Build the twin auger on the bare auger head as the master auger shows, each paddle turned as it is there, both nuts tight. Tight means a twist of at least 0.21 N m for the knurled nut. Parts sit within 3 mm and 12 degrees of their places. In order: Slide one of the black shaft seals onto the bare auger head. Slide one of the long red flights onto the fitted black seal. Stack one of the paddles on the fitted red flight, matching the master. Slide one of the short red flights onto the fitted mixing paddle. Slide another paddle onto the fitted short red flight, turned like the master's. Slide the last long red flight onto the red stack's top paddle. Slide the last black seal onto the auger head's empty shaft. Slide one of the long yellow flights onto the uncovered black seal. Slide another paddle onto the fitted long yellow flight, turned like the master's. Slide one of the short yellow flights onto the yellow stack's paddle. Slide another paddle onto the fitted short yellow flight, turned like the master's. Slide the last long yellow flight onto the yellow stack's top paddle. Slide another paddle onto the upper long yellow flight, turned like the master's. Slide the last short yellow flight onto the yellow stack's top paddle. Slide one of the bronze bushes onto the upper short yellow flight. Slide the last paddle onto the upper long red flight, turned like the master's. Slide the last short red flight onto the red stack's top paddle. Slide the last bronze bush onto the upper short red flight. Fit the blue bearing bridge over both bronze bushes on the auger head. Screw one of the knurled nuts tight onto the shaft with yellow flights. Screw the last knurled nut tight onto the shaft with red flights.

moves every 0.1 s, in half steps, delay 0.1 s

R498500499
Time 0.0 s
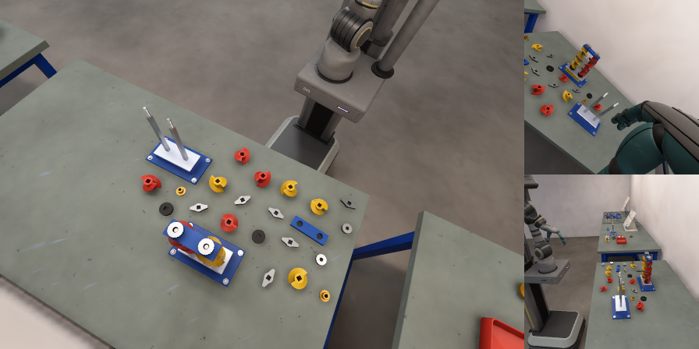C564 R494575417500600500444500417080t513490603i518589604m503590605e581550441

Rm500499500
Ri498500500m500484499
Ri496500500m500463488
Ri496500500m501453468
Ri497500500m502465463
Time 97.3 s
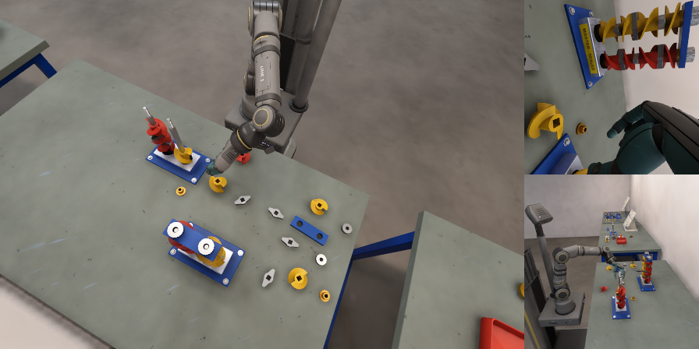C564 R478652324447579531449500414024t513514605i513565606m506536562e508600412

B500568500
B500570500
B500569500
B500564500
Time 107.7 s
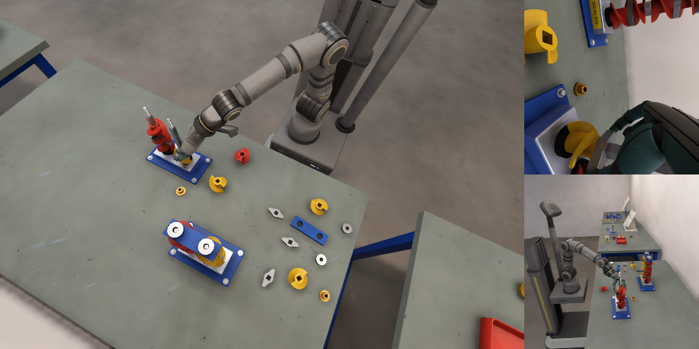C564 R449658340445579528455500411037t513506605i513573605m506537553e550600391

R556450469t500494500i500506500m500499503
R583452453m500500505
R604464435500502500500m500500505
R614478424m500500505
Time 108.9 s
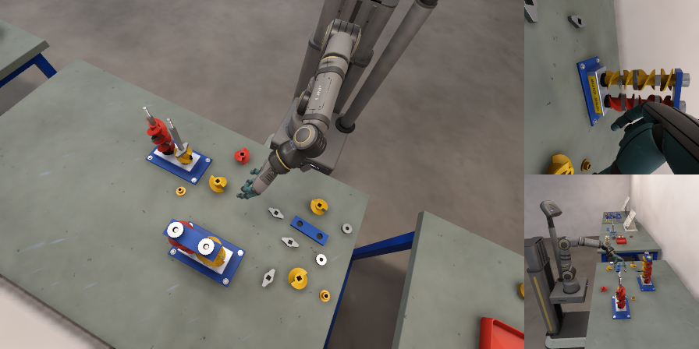C564 R505652307445579528456500410046t513499605i513579605m506537562e559600394

R641536468500486500500
R643536479501488498500
R644532490499488497500
R644530501501490498500
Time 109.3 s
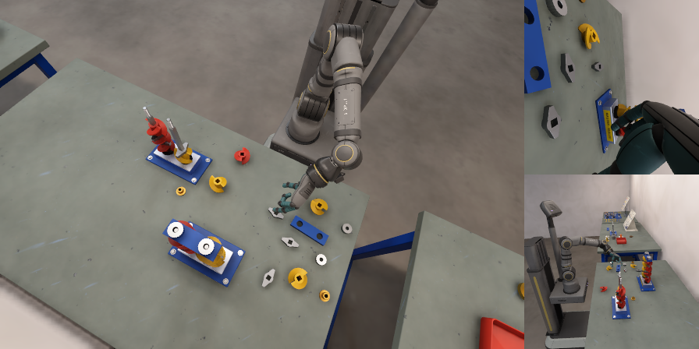C564 R527657302442578524462500407046t513499605i513579605m506537562e560600392

R640532508501492498500
R629534513
R594538510501496498500
R559538506
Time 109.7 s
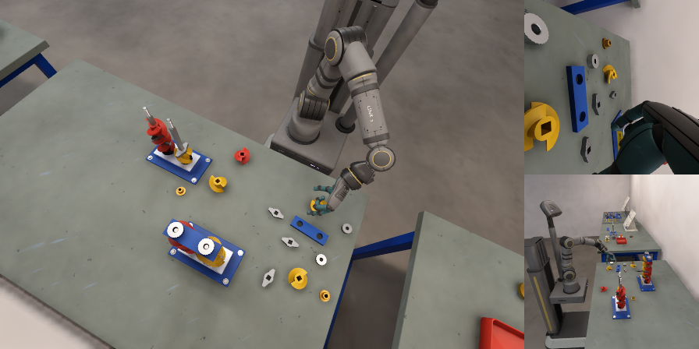C564 R552663303442579521467500406046t513499605i513579605m506537562e562600389

R525530502
hold
hold
hold
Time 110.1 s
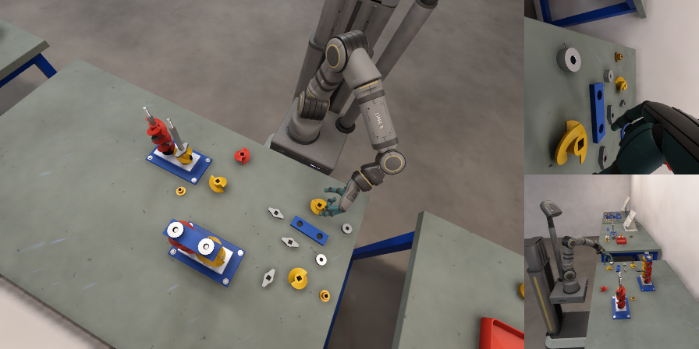C564 R560668304442579520468500405046t513499605i513579605m506537562e562601386

hold
hold
R497498501
R496498501
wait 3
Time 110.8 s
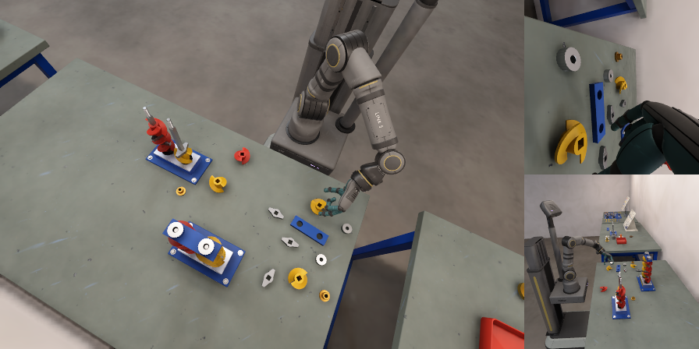C564 R560668304442579520468501405046t513499605i513579605m506537562e562601386

R497522501t500502500i500498500
R497542501t500508500i500492500
R498554499t500511500i500489500
R500546500t500510500i500490500
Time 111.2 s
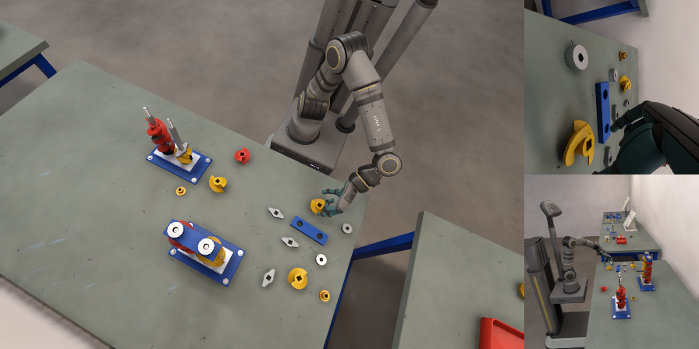C564 R560674304442579520468501405036t513505605i513572606m506537562e562601384

R500530500t500501500i500498500
Rt500505500i500494500m500500499
Rt500501500i500498500m500500501
Rt500502500
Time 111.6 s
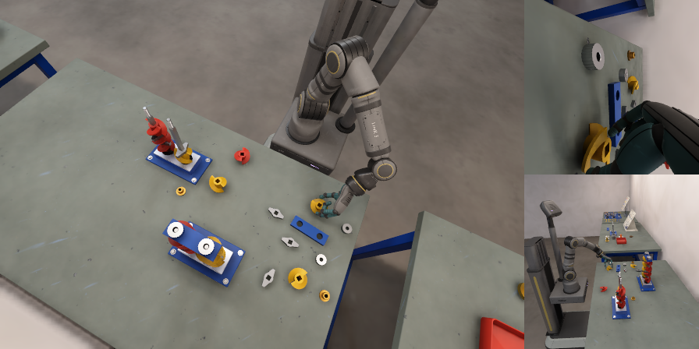C564 R560678304442579520468501405028t512510605i513566606m506537562e562601382

Rt500502500i500498500m500500501
Ri500496500
Rt500504500i500494500
Rt500505500i500494500
Rt500505500i500494500
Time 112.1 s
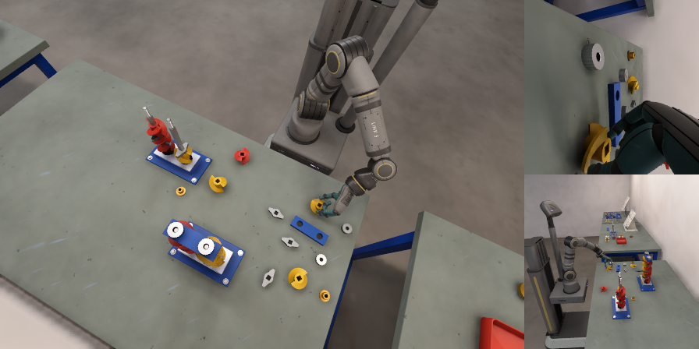C564 R560678304442579520468501405022t513514605i513561606m506537563e562601382

Rt500505500i500494500
Rt500505500i500494500
Rt500505500i500494500
Rt500503499i500496499
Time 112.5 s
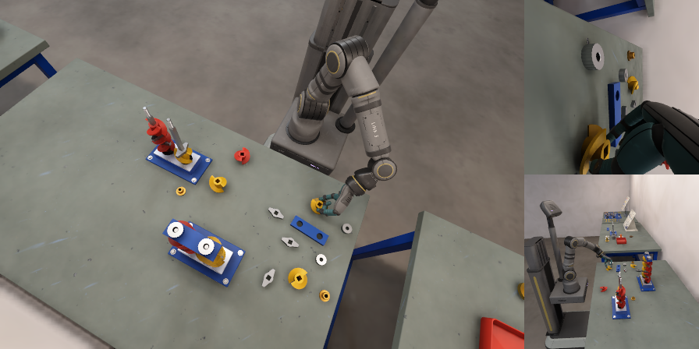C564 R560678304442579520468501405014t513519605i513555606m506537563e562601382

Rt500507498i501492497m500500498
Rt501512497i502488496m500500497
R498496499t501513497i502488496
R494474500t501514497i502488496m500500497
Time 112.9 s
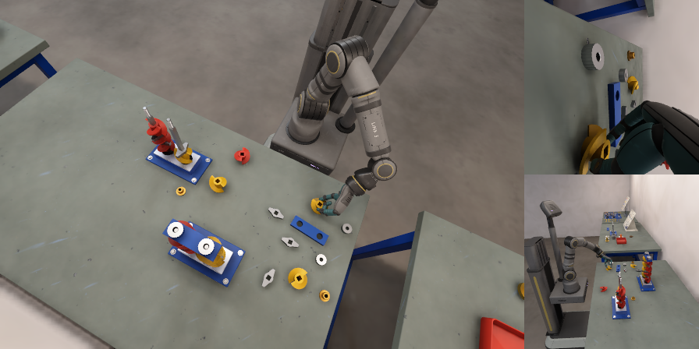C564 R560678304442579520468501405013t513519604i513553605m506537561e562601382

R485448499
R459422496498498499500m500500497
R429410491
R398406487500496500500
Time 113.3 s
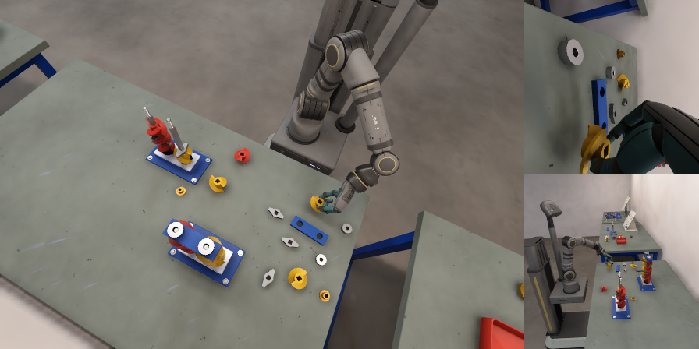C564 R556668303442579519469500405013t513520604i513553605m506537558e562601386

R379406486499496502500m500500497
R371410487499494502500
R368410489499494502500
R369412491500494500500m500501498
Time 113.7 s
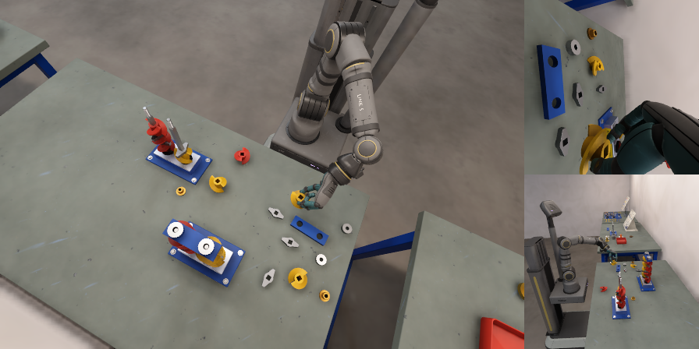C564 R533650301441579517472500404013t513520604i513553605m506537554e561600396

R368414495500494500500
R365416502500492500500
R364420511499492502500
R365424521499492502500
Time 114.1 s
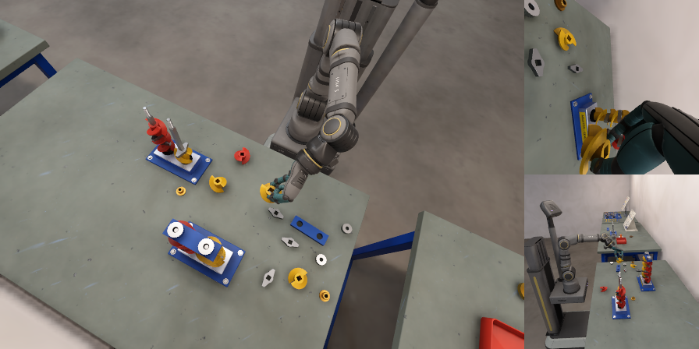C564 R512637300441579515475500403013t513520604i513553605m506538553e560600396

R364430534499492502500
R368438553499492502500
R371444570499492502500
R378448584499492502500
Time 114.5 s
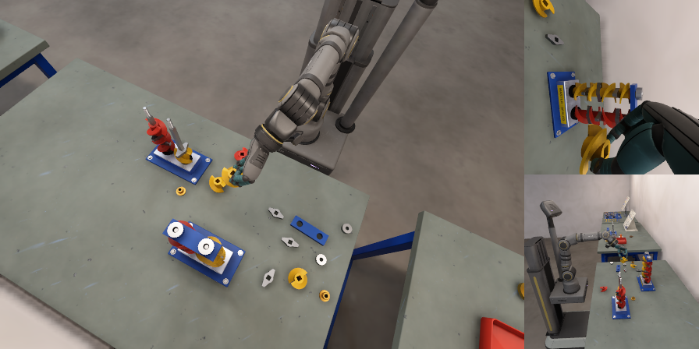C564 R489625307440579512480500402013t513520604i513553605m506538553e557600395

R382450591
R384452597502494501500
R386456599502494501500
R390458599502492501500
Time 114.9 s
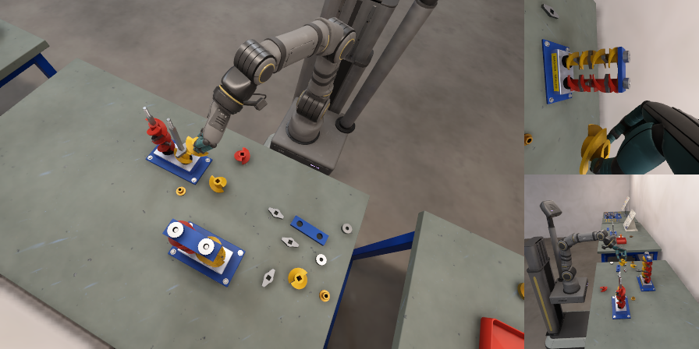C564 R468616323439579510484500401013t513520604i513553605m506538553e555600395

R399466591499492502500
R424488570
R449510548
R475516523
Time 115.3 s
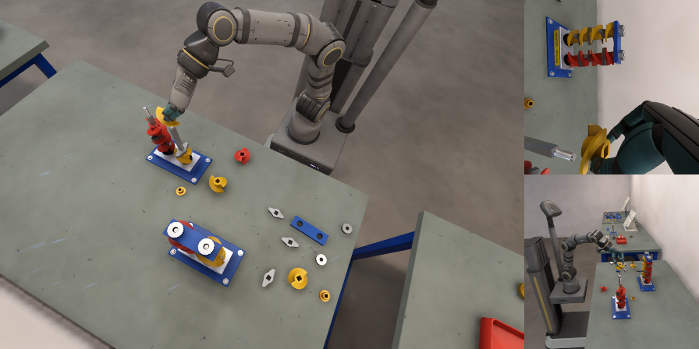C564 R452611338439579507488499401013t513520604i513553605m506538553e548601390

hold
hold
hold
hold
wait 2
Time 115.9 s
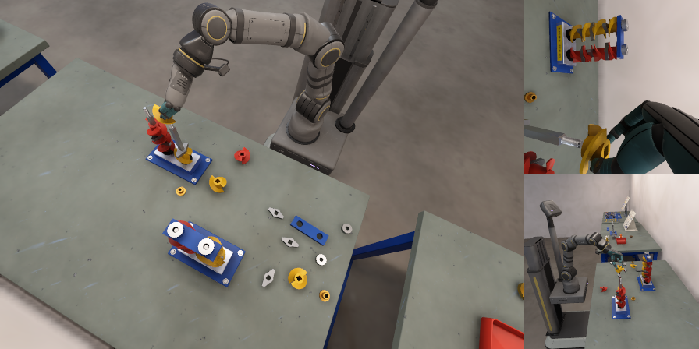C564 R449613340438578507488499401013t513520604i513553605m506538553e547601390

R501502498501498498500
hold
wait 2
R500502500500494500500
R500508500500490500500
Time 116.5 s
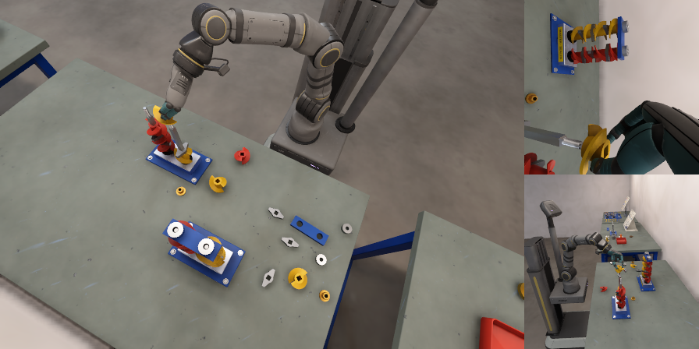C564 R450613340439579507489500401013t513520604i513553605m506538553e547601390

R498522499500490500500
R498536499500494500500
R500546500
R500552500
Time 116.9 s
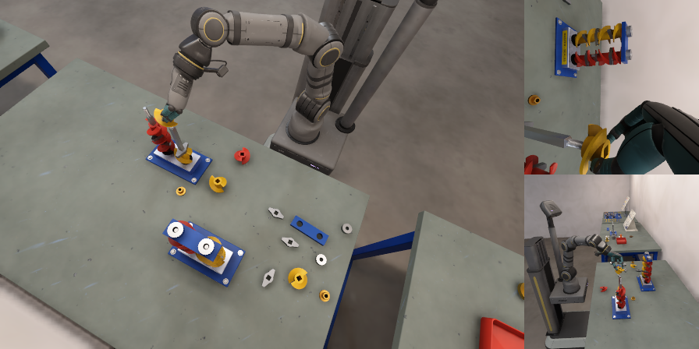C564 R449618340439579504494500400013t513520604i513553605m506538553e548601391

R501554498
R499560497
R498580499
R498598499
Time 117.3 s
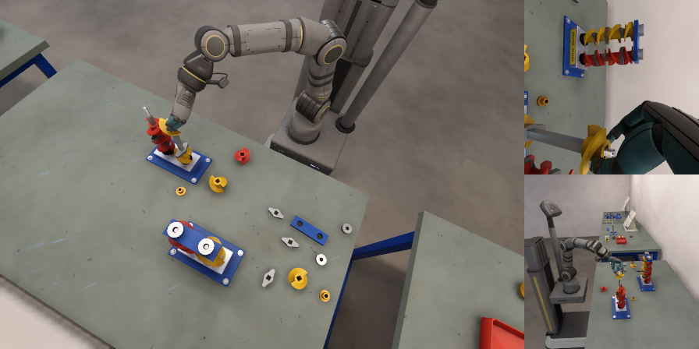C564 R450626340439579504494500400013t513520604i513553605m506538553e549600392

R500608500
R500604500
R500584500
R500560500
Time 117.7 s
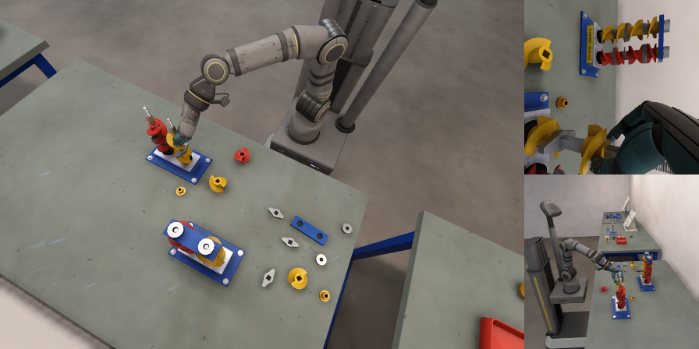C564 R449644340438579503494500400013t513520604i513553605m506538553e550600393

R500532500
hold
hold
hold
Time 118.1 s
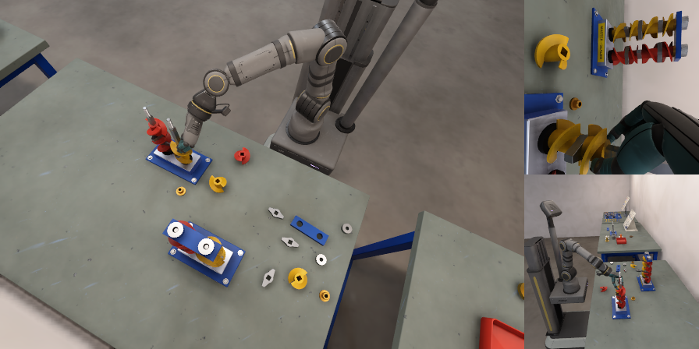C564 R450652340438579504494500400013t512520604i513554605m506538553e549600392

Rt500506499i501493499
Rt500499500i500499500
Ri500501500
R501498498t500498500i500501500
R511482498t500498500i500502500
R529462498t500497500i500502500
R560450492t500493500i500510500m500499503
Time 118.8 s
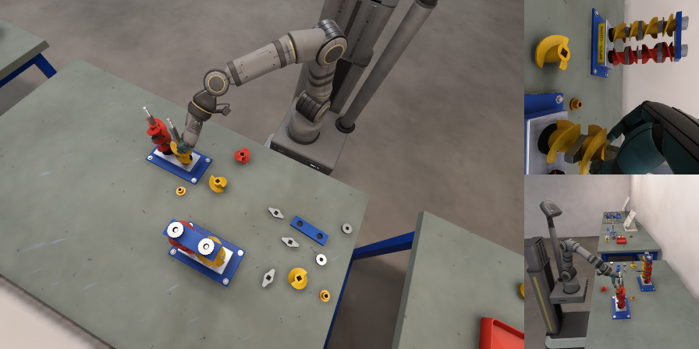C564 R450651340439579504494500400017t512517605i512556606m506538553e550600393

R587450482500502500500t500495500m500500505
R594460447500506500500m500500505
R581468410500512500500t501500500m499500505
R563480378501518498500m499499504
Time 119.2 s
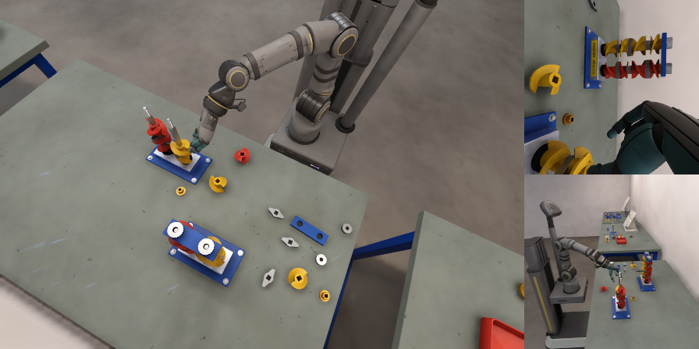C564 R463643337438579504493500400026t512512605i512565606m506538557e558600401

R556486367501520498500m500499503
R564498374500518500500
R580514391500518500500m500500501
R599536421497520501500m500500501
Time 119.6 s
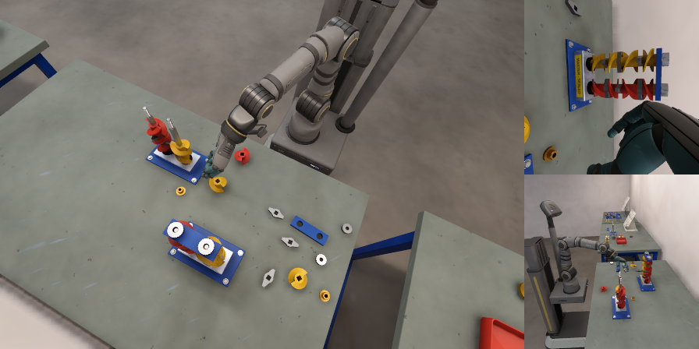C564 R474640315440579512482501402026t513512605i512566606m505536561e557600395

R612554449498524499500
R618566466498526499500
R621570471500528500500
R618572472500528500500
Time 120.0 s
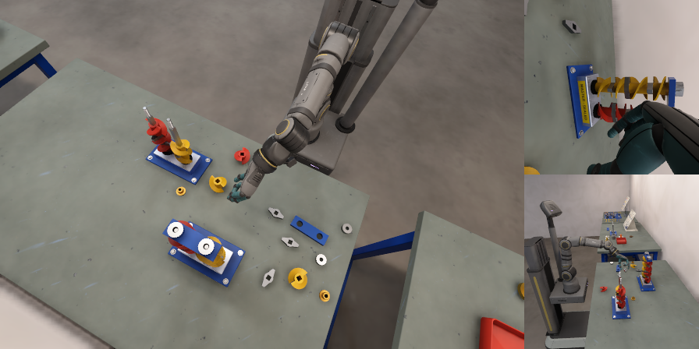C564 R496650303442579520467500405026t513513605i512566606m505536562e558600391

R618572472500530500500
R611574476498528499500
R600572476498526499500
R570566483500518500500
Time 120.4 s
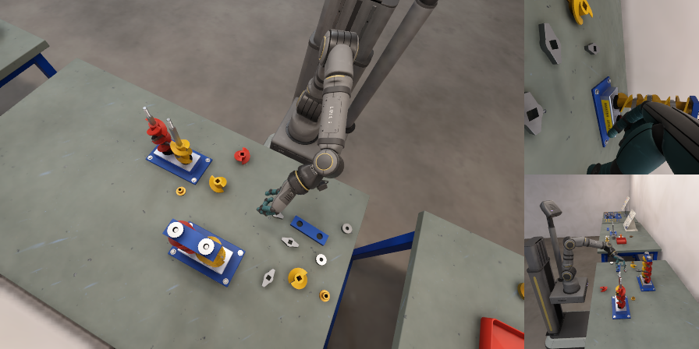C564 R515661300445579529453500412026t513513605i512566606m505536562e556601385

R542556490500512500500
R517536495
hold
hold
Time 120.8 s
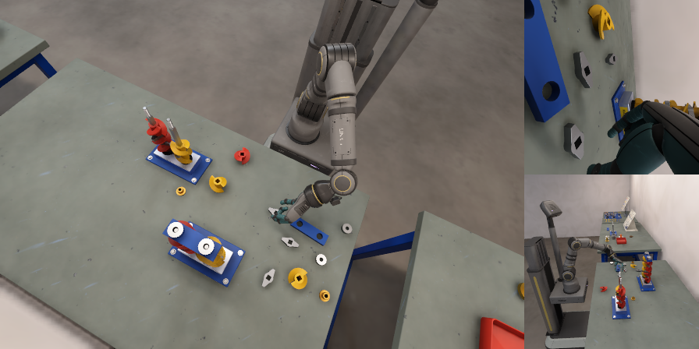C564 R525671297448578534445499416026t513513605i512566606m505536562e554603377

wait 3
R497500501
hold
R497500503
hold
hold
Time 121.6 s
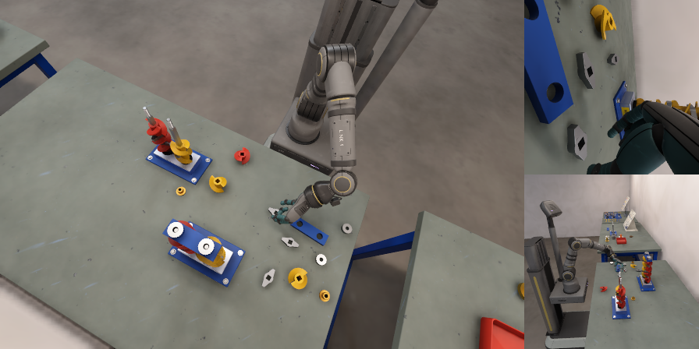C564 R525672298448579533445500416026t513513605i512566606m505536562e554603377

hold
R500520500
R500542500
R498554499501500498500
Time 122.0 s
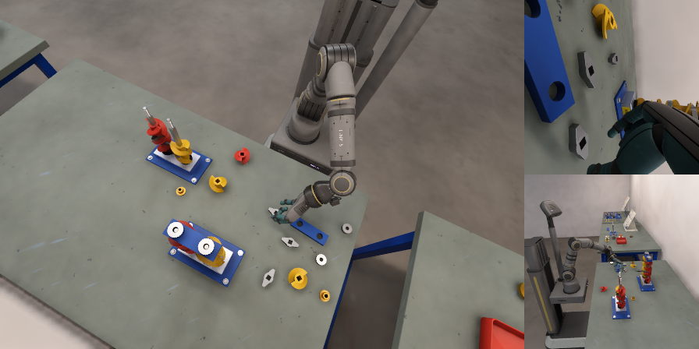C564 R525675298448579533445500416026t513513605i512566606m505536562e554603376

R498548499
R498530499
hold
hold
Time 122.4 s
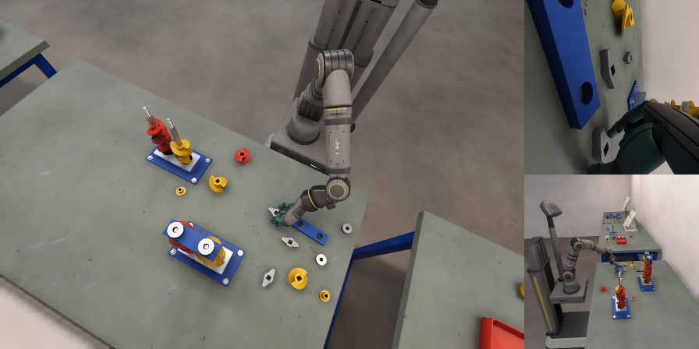C564 R525681298449579534445500416026t513513605i512566606m505536562e553604373

hold
Rt500503500i500496500
Rt500505500i500494500
Rt500505500i500493500
Rt500505500i500493500
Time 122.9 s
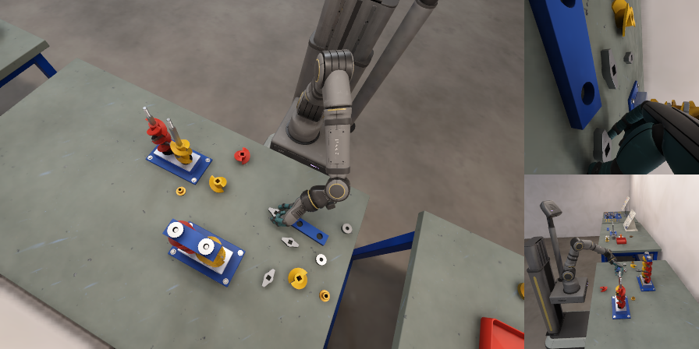C564 R525681298449579534445500416021t513515605i513562606m505536562e553604373

Rt500504500i500493500
Rt500504500i500493500
Rt500505500i501492500
Rt500502500i501495499
